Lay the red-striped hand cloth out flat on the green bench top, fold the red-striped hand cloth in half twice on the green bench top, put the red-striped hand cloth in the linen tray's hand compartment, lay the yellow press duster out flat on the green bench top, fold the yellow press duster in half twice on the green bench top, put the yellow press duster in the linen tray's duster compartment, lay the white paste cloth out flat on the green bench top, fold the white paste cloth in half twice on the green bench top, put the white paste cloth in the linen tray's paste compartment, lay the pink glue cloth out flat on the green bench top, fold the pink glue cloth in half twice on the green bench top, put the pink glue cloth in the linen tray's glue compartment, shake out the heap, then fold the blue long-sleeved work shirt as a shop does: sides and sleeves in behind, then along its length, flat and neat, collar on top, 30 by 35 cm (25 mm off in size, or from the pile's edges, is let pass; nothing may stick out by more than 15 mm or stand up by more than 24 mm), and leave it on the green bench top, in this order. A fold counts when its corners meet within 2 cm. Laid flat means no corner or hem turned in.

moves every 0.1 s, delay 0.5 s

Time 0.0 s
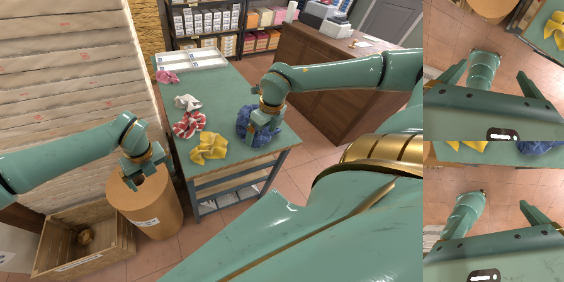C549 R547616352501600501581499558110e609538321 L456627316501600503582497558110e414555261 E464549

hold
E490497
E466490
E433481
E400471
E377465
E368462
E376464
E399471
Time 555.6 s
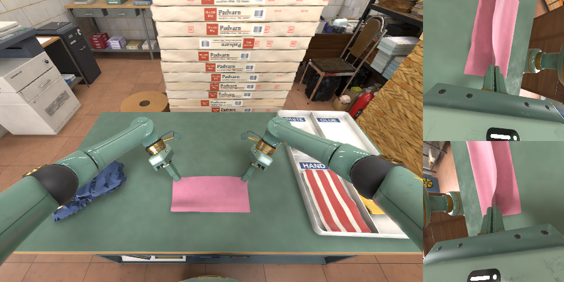C548 R533645331450574455501553585002e590579294 L474647333551572453497446416002e421583291 E500548

hold
R500500500500500500508 L500500500500500500514
R501500501 L500499501500500501508
R500499502501500500511 L500499502501500500511
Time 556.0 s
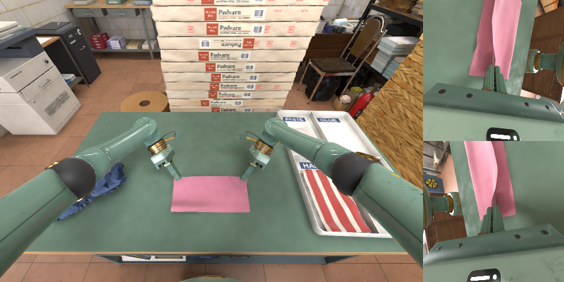C548 R533648333449572453501555583002e580579296 L474650335551570450497443418002e430582295 E500548

R500499503 L500499502501500500500
R500499503501500500514 L499499502501500500514
R501498504502500500500 L499498503502500500500
R502498505503500500514 L498497504502500500514
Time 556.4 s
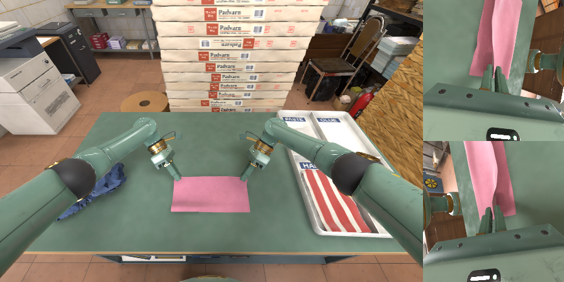C548 R533648333449572453501555583009e580579296 L474650335551570450497443418016e430582295 E500548

R502498505 L498496504502500500500
R502497504502500500500 L497496505503500500500
R507493504504500500500 L492493505504500500500
R513489504505500499504 L487489504504500500504
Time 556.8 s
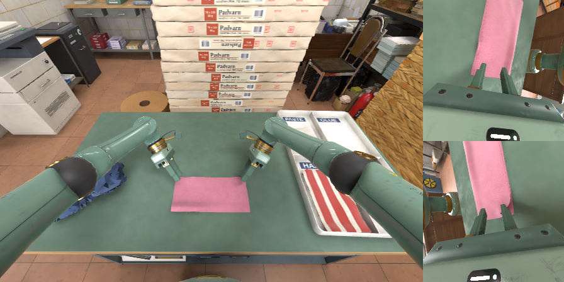C548 R533648335449573454501554584032e579579297 L474650336551571451497445417032e430582295 E500548

R515486504505500500500 L485486503505500500500
R514486504504501499504 L484487502505500500500
R506490500504504495500 L483487498506500502500
R497493495505508490504 L484486494508501504500
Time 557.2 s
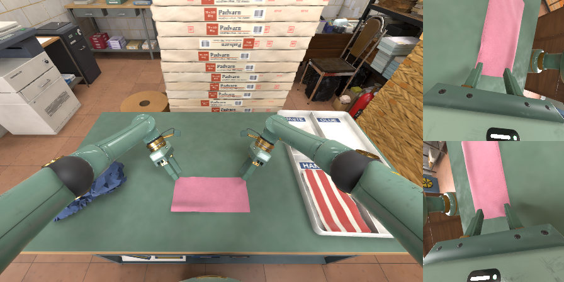C548 R535646336450575457501550587046e582578297 L472648338551573454497448414046e428581295 E500548

R492495492505510488500 L484486491509501505500
R491495492505511488505 L484486491509501504500
R491495493505511488500e512487500 L483485491508501504500
R491495493505510488504 L483485491508502505500
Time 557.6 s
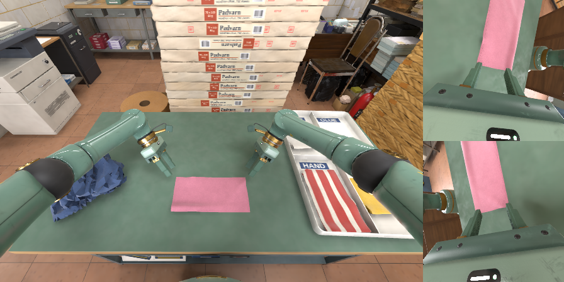C548 R540641338450578463503545589054e589576295 L466643340550576459498454411050e420580293 E500548

R492494493505510488500 L483485490508502505500
R493494493505510488504 L483485490509501504500
R493494493505510488500 L483484491509501504500
R493494493505511488505 L483483492508501505500
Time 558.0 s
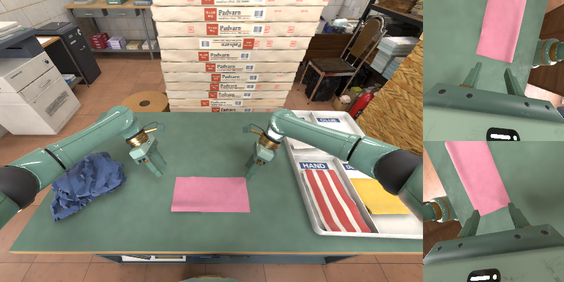C548 R537640336461589476524535590063e599573293 L459637336544584470499467406050e405578287 E500548

R493494493504511488500 L484484492508501505500
R493494493504510487504 L484485492509502505500
R492494493505510487500 L483485491509502505500
R491494493505510488500 L484485492508501504500
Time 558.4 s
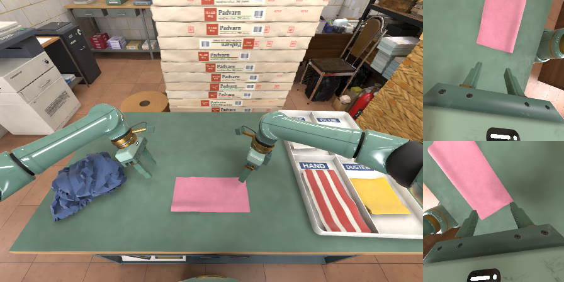C548 R533637332477597489545520587071e601566295 L451629332537591482499481402050e392574278 E500548

R495496495 L490490495
R499498498500502498500 L497497498501500501500
hold
R500500500500500500500
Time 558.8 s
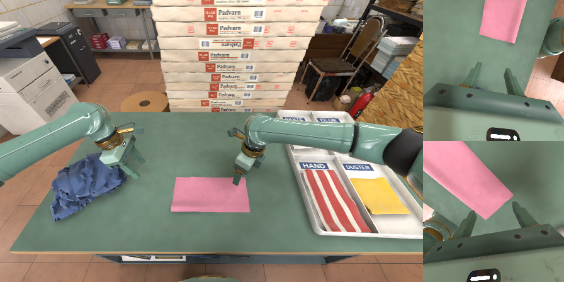C548 R530635330492600498559507581080e598563298 L445623329530595492498493400050e386570273 E500548

hold
hold
hold
hold
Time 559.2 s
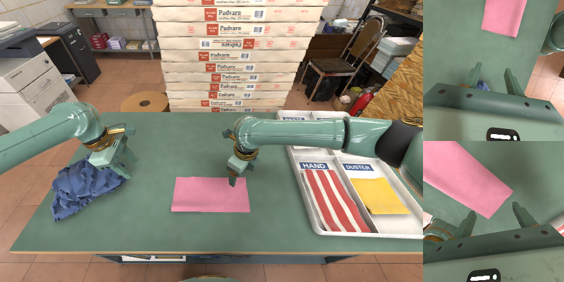C548 R528634328500600501565499576080e593560301 L441620328527596498498498400050e381567269 E500548

R494504498500507500505
R487508497500514500510
R482510496500516500500
R482510496500516500506
R483510496500516500500
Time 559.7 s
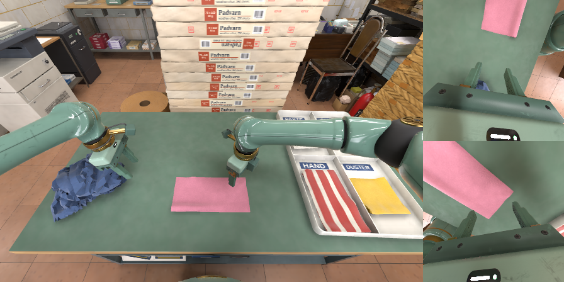C548 R528634328500600501565499576080e593560301 L441620328527596498498498400050e382567269 E500548

R484510496500517500505
R484509496500517500500
R483509496501516500505
R482510496501516500500
